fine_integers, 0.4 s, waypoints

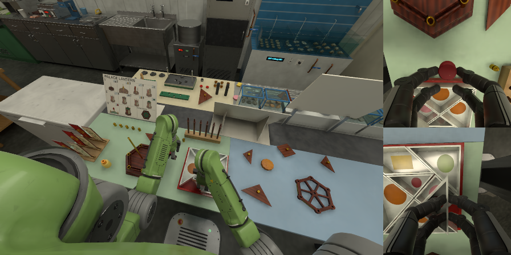R 311 8 953, 0 -1 -100, -100 -1 0, 0, tips 19 -5 145, 18 7 145, -18 6 145, -18 -6 146. L 420 201 971, 0 0 -100, 100 0 0, 28, tips 19 22 147, 18 -22 147, -18 -20 146, -18 18 146. Base. Camera 104 18 1657, 59 14 -79, 24 -97 0
31068,755,95257,22246,-22082,147,0,1856,-542,14518,1842,706,14540,-1842,649,14529,-1842,-598,14556,41981,20058,97113,-22200,-22217,17,2809,1851,2213,14677,1842,-2197,14675,-1842,-1976,14575,-1842,1817,14583,0,0,0

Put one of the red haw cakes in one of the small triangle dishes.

28935,5497,94177,22367,-22010,22,0,1856,2258,12718,1842,-3290,11456,-1842,-3305,11388,-1842,3538,11313,41978,20050,97117,-22199,-22216,10,1350,1851,2022,14570,1842,-1891,14577,-1842,-2046,14574,-1842,1917,14583,-3,4,0
